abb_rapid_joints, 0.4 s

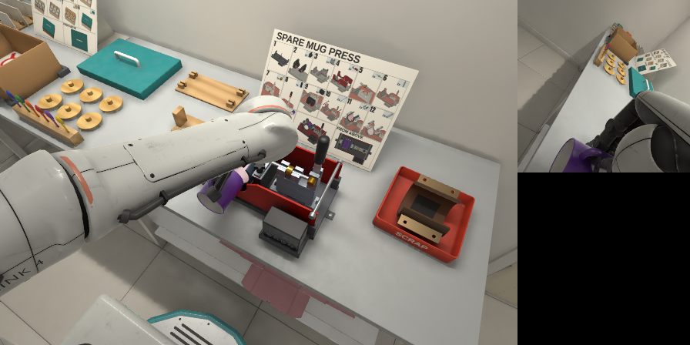R joints 11 2 113 21 82 -136, 513 66 156, 9 4 -99, 14 99 6, 0, tips 22 58 176, 34 71 178, 9 71 177, -14 61 79, -31 60 72. Torso joints 408. Base. Camera 223 -234 730, 50 31 -81, 51 -86 -2
MoveAbsJ [10.6,2.0,113.3,20.6,81.7,-135.8], vmax, fine, tool0;
g_MoveTo 0.0;
Set_thumb [21.5,58.1,176.0];
Set_index [34.4,70.5,177.8];
Set_middle [8.7,71.2,177.3];
Set_ring [-14.3,61.2,79.4];
Set_little [-31.2,59.5,71.8];
Set_torso [408.4];
Set_base [0.0,0.0,0.0];

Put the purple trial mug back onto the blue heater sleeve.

MoveAbsJ [10.6,2.2,113.1,21.9,80.2,-136.5], vmax, fine, tool0;
Set_thumb [25.3,74.0,170.6];
Set_index [31.4,61.0,173.9];
Set_middle [8.1,64.5,174.0];
Set_ring [-14.5,61.6,79.1];
Set_little [-30.3,58.9,72.6];
Set_base [-0.1,-0.2,0.0];
